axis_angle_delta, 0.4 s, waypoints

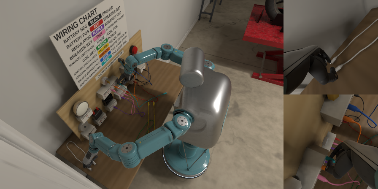R 618 79 1030, 40 77 -50, -4 -53 -85, 0, tips 16 36 106, 19 57 109, 7 45 63. L 514 592 834, -5 0 -100, -14 -99 0, 10, tips 18 -29 106, 18 -65 108, 6 -44 74. Base. Camera 15 678 1927, 35 -52 -78, -87 -49 -6

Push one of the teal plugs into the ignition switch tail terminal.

right position: -0.2 0.0 0.0; rotation: -0.58 0.03 0.82 0.1; thumb: 0.1 0.4 -0.2; index: 0.1 -0.6 -0.3; middle: 0.0 0.0 0.0
left position: 0.0 0.0 0.0; gripper: 1.0; thumb: 0.0 0.0 0.0; index: 0.0 0.0 0.0; middle: 0.0 0.0 0.0
base: 0.0 0.0 0.0
